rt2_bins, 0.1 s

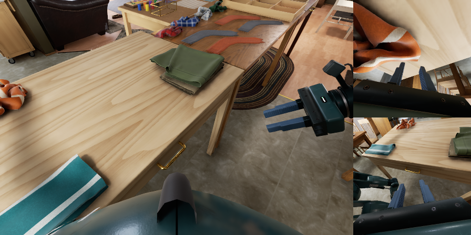R 387 -236 951, 15 80 -58, 98 -18 0, 38. L 447 757 850, 6 49 -87, -99 12 0, 38. Base. Head 0 48. Camera 108 0 1271, 67 0 -74, 0 -100 0

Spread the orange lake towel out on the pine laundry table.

0 128 128 128 128 128 128 167 128 129 123 128 128 128 166 128 128 128 128 128
